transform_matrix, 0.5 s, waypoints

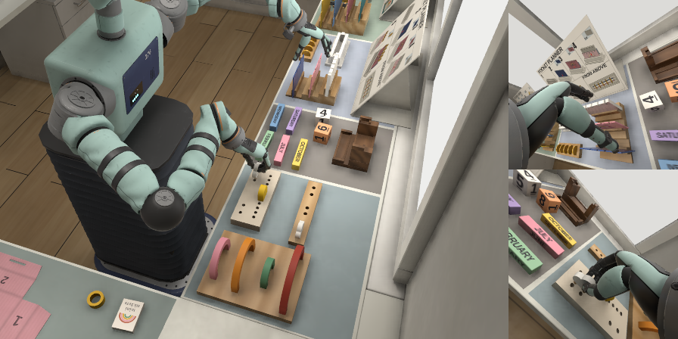R 436 -44 68, 0 5 -100, 100 8 1, 7, tips 15 32 104, 20 52 104, 4 51 102. L 489 320 197, 0 0 -100, -85 -52 0, 81, tips 13 10 103, 18 -89 104, 3 -90 105. Base. Camera 710 -839 1016, -22 62 -75, 95 32 -1
right matrix: -0.080 0.997 0.001 0.436 0.995 0.080 0.052 -0.044 0.052 0.005 -0.999 0.068; gripper: 0.007; thumb: 0.015 0.032 0.104; index: 0.020 0.052 0.104; middle: 0.004 0.051 0.102
left matrix: 0.521 -0.853 0.000 0.489 -0.853 -0.521 -0.003 0.320 0.002 0.001 -1.000 0.197; gripper: 0.081; thumb: 0.013 0.010 0.103; index: 0.018 -0.089 0.104; middle: 0.003 -0.090 0.105
base: 0.000 0.000 0.000

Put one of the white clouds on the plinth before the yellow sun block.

right matrix: -0.080 0.997 -0.006 0.435 0.995 0.080 0.053 -0.044 0.054 -0.002 -0.999 0.065; gripper: 0.000; thumb: 0.015 0.045 0.098; index: 0.019 0.045 0.102; middle: 0.004 0.045 0.099
left matrix: 0.521 -0.853 0.000 0.489 -0.853 -0.521 -0.003 0.320 0.002 0.001 -1.000 0.196
